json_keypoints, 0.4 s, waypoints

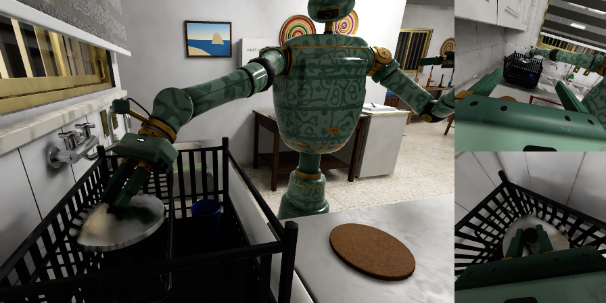R 578 -737 242, 58 -53 -62, -68 -74 -1, 27. L 432 99 463, 14 -99 -7, -99 -14 1, 110. Camera 944 -621 442, -92 20 -33, 21 98 -1
{"right": {"points": [507.8, -674.4, 316.8, 593.6, -720.2, 242.7, 561.7, -754.8, 242.1]}, "left": {"points": [415.9, 217.2, 471.4, 368.0, 89.7, 463.6, 496.7, 107.6, 462.4]}}

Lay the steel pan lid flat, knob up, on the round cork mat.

{"right": {"points": [507.3, -672.9, 324.2, 589.6, -722.5, 250.0, 564.5, -749.6, 249.6]}, "left": {"points": [415.9, 217.0, 471.4, 368.0, 89.5, 463.6, 496.7, 107.4, 462.4]}}
